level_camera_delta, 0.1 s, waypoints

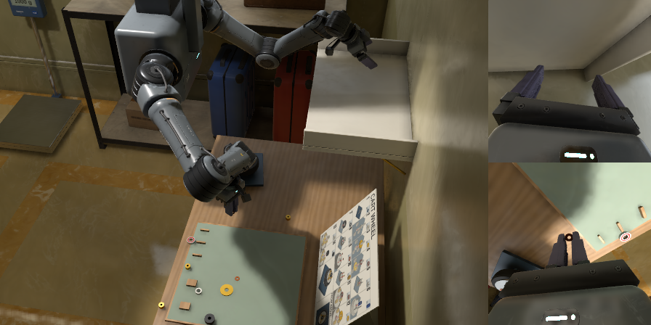R -66 1365 1203, 0 100 0, -67 0 -75, 14. L 425 997 1599, 65 71 27, -5 -31 95, 94. Base. Camera 1459, -1 69 73, 100 2 0

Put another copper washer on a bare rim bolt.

R499495599501501500494 L500500500500500501500 B500499500
